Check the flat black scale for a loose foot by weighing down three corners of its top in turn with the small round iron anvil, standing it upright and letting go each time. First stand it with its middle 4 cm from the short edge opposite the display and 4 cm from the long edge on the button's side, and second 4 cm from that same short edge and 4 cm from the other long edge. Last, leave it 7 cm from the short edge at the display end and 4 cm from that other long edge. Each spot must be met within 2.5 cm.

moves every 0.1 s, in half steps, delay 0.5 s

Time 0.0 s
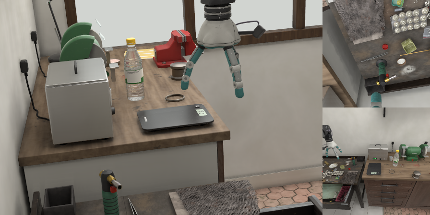C519 R530591545500600500441500419142t500418647i571541647m429541647e553530554

hold
R500504500
R500514500e500514500
R500530500e500530500
R500544500e500542500
R500558500e500548500
R500562500e500548500
R500562500e500548500
R500560500e500548500
R500562500e500548500
R500560500e500548500
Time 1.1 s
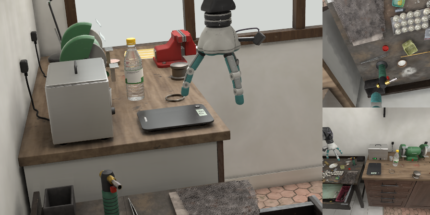C519 R530598545500600500441500419142t500418647i571541647m429541647e553537554

R500560500e500548500
R500560500e500548500
R500554500e500548500
R500542500e500542500
R501524502e500524500
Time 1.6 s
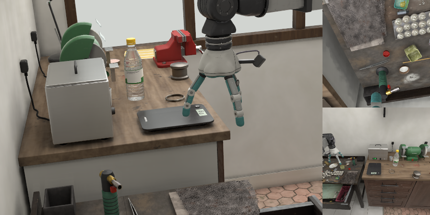C519 R530610545500600500441500419142t500418647i571541647m429541647e553550554

hold
hold
R500498500
hold
hold
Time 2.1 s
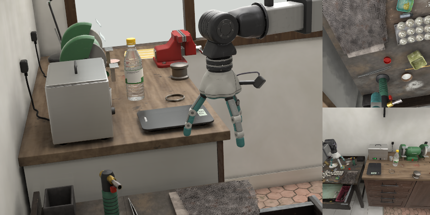C519 R529622545500600500441500419142t500418647i571541647m429541647e553561554

R499500507t500503500i498499500m502499500
R497500527t500506500i495497500m505497500
R495500556t500509500i492496500m508496500
R492500585t500510500i491495500m509495500
R490500604t500509500i491495500m509495500
R489500614t500507500i491495500m509495500
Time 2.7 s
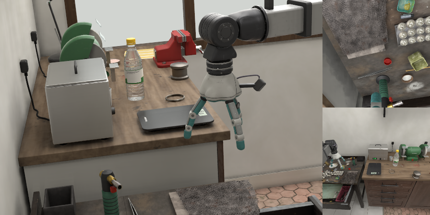C519 R530622545500600500441500419142t500419647i570540647m430540647e553560554

R489500619t500505500i497498500m503498500
R489500619t500505500i497498500m503498500
R489500619t500500501i493496501m507496501
R489500619t500496500i501500500m499500500
R492500596t500499499i499500499m501500499
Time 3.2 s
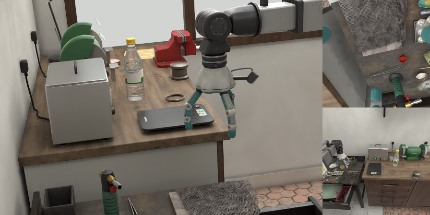C519 R527622569500600500441500419114t500434647i556532647m444532647e552560572

R495500553t500503499i501500499m499500499
Rt500516500i481489499m519489499
Rt500502500i501500500m499500500
R500500500t500499500i503502500m497502500
hold
